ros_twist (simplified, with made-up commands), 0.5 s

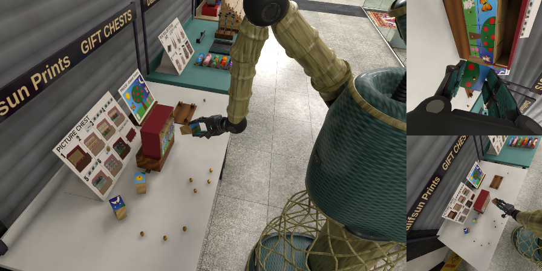R 614 -313 187, 67 -49 -55, 32 -48 82, 44. Base. Camera 621 647 987, -3 -75 -66, -100 0 5

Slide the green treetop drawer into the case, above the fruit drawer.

twist: {linear: {x: 0.035, y: 0.053, z: 0.019}, angular: {x: -0.42, y: -0.36, z: 0.45}}
gripper: {position: 0.035}
cmd_vel: {linear: {x: 0.000, y: 0.000}, angular: {z: 0.000}}
